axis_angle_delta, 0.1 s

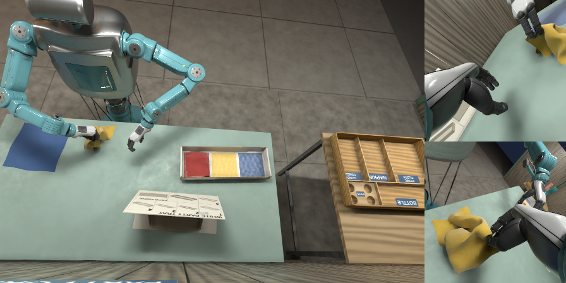R 407 16 904, 0 1 -100, -26 96 1, 0, tips 15 34 124, 21 49 124, 3 46 125. L 433 240 912, 17 -12 -98, -80 56 -21, 45, tips 15 -16 124, 21 -77 126, 4 -77 126. Base. Camera 936 499 2076, -42 11 -90, -1 99 13

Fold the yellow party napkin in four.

right position: 1.8 -0.1 -2.0; rotation: 0.00 0.00 -1.00 3.5; thumb: 0.1 1.3 -0.4; index: -0.1 -0.6 -0.3; middle: 0.1 -0.6 -0.3
left position: 0.0 0.0 0.0; thumb: 0.0 0.0 0.0; index: 0.0 0.0 0.0
